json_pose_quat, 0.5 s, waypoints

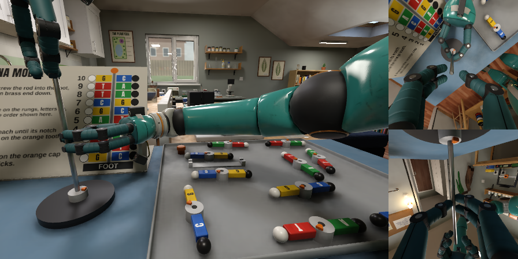R 529 41 125, -30 95 1, -95 -30 0, 2, tips 0 -9 145, 12 10 146, -12 10 146. L 521 52 241, 0 0 -100, -91 -42 0, 22, tips 0 20 145, 12 -19 147, -12 -19 147. Base. Head -24 15. Camera 190 -38 217, 88 -39 -26, -40 -91 0
{"right": {"position": [0.529, 0.041, 0.125], "rotation": [0.420, -0.568, 0.415, 0.573], "gripper": 0.002, "thumb": [0.000, -0.009, 0.145], "index": [0.012, 0.010, 0.146], "middle": [-0.012, 0.010, 0.146]}, "left": {"position": [0.521, 0.052, 0.241], "rotation": [0.001, -0.843, 0.539, 0.003], "gripper": 0.022, "thumb": [0.000, 0.020, 0.145], "index": [0.012, -0.019, 0.147], "middle": [-0.012, -0.019, 0.147]}, "base": [0.000, 0.000, 0.000], "head": [-0.416, 0.262]}

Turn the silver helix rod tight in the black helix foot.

{"right": {"rotation": [0.448, -0.547, 0.443, 0.551], "gripper": 0.000, "thumb": [0.000, 0.013, 0.132], "index": [0.012, -0.010, 0.137], "middle": [-0.012, -0.009, 0.137]}, "left": {"position": [0.518, 0.066, 0.264], "gripper": 0.030, "thumb": [0.000, 0.024, 0.145], "index": [0.012, -0.023, 0.147], "middle": [-0.012, -0.023, 0.147]}}
